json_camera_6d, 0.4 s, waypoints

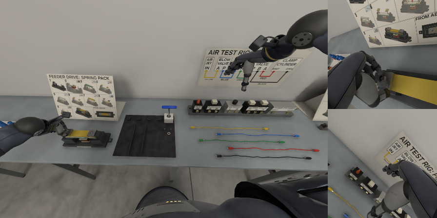R 301 -124 462, 0 67 75, -18 -73 65, 96, tips 15 -12 123, 21 106 124, 4 106 125, -13 107 122, -28 104 102. L -531 125 598, 0 66 75, 61 59 -53, 6, tips 18 -32 107, 18 -60 108, 7 -45 63, -10 -43 56, -22 -42 51. Base. Camera 621, 0 -66 -75
{"right": {"position": [0.301, -0.124, 0.462], "rotation": [-0.984, 0.133, -0.118, -0.178, -0.734, 0.655], "gripper": 0.096, "thumb": [0.015, -0.012, 0.123], "index": [0.021, 0.106, 0.124], "middle": [0.004, 0.106, 0.125], "ring": [-0.013, 0.107, 0.122], "little": [-0.028, 0.104, 0.102]}, "left": {"position": [-0.531, 0.125, 0.598], "rotation": [0.793, -0.455, 0.404, 0.609, 0.593, -0.527], "gripper": 0.006, "thumb": [0.018, -0.032, 0.107], "index": [0.018, -0.060, 0.108], "middle": [0.007, -0.045, 0.063], "ring": [-0.010, -0.043, 0.056], "little": [-0.022, -0.042, 0.051]}, "base": [0.000, 0.000, 0.000]}

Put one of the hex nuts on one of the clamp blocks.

{"right": {"position": [0.301, -0.124, 0.463], "rotation": [-0.984, 0.133, -0.117, -0.178, -0.734, 0.655], "gripper": 0.096, "thumb": [0.015, -0.012, 0.123], "index": [0.021, 0.106, 0.124], "middle": [0.004, 0.106, 0.125], "ring": [-0.013, 0.107, 0.122], "little": [-0.028, 0.104, 0.102]}, "left": {"position": [-0.530, 0.125, 0.599], "rotation": [0.998, -0.044, 0.040, 0.059, 0.748, -0.661], "gripper": 0.000, "thumb": [0.017, -0.036, 0.105], "index": [0.019, -0.052, 0.103], "middle": [0.007, -0.045, 0.063], "ring": [-0.010, -0.044, 0.056], "little": [-0.022, -0.042, 0.051]}, "base": [0.000, 0.000, 0.000]}
